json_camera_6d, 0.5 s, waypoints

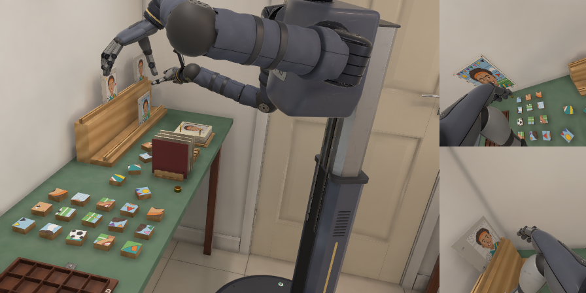R -260 -286 1733, -89 27 36, 23 -41 88, 96, tips 14 -29 113, 21 122 114, 4 123 115, -12 123 111, -29 119 91. L -227 -195 1052, -8 90 42, 98 1 17, 96, tips 15 12 123, 21 -106 124, 4 -106 125, -13 -107 122, -28 -104 102. Base. Camera 1470, 8 -90 -42
{"right": {"position": [-0.260, -0.286, 1.733], "rotation": [-0.385, -0.872, -0.301, 0.231, -0.407, 0.884], "gripper": 0.096, "thumb": [0.014, -0.029, 0.113], "index": [0.021, 0.122, 0.114], "middle": [0.004, 0.123, 0.115], "ring": [-0.012, 0.123, 0.111], "little": [-0.029, 0.119, 0.091]}, "left": {"position": [-0.227, -0.195, 1.052], "rotation": [-0.154, -0.431, 0.889, 0.985, 0.008, 0.175], "gripper": 0.096, "thumb": [0.015, 0.012, 0.123], "index": [0.021, -0.106, 0.124], "middle": [0.004, -0.106, 0.125], "ring": [-0.013, -0.107, 0.122], "little": [-0.028, -0.104, 0.102]}, "base": [0.000, 0.000, 0.000]}

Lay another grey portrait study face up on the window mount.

{"right": {"position": [-0.306, -0.338, 1.761], "rotation": [-0.059, -0.916, -0.398, 0.239, -0.400, 0.885], "gripper": 0.096, "thumb": [0.015, -0.029, 0.113], "index": [0.021, 0.122, 0.114], "middle": [0.004, 0.123, 0.115], "ring": [-0.012, 0.122, 0.111], "little": [-0.029, 0.119, 0.091]}, "left": {"position": [-0.228, -0.195, 1.052], "rotation": [-0.154, -0.431, 0.889, 0.985, 0.007, 0.174], "gripper": 0.096, "thumb": [0.015, 0.012, 0.123], "index": [0.021, -0.106, 0.124], "middle": [0.004, -0.106, 0.125], "ring": [-0.013, -0.107, 0.122], "little": [-0.028, -0.104, 0.102]}, "base": [0.000, 0.000, 0.000]}
